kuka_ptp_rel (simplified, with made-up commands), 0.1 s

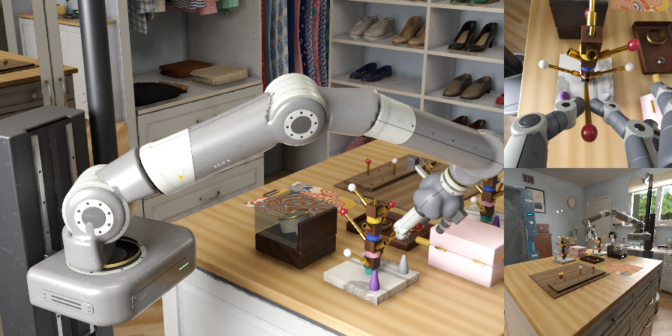R joints -28 59 19 57 -14 101 -65, 486 500 165, -55 24 -80, 36 93 3, 3, tips 0 -15 176, 30 94 177, 0 11 178, -30 96 176. Torso joints 851. Base. Camera 868 -883 823, -46 82 -34, 88 48 -2

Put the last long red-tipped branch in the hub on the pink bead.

PTP_REL {A1 -0.03, A2 -0.23, A3 0.11, A4 1.01, A5 0.50, A6 -1.07, A7 0.39}
GRIP(0.0)
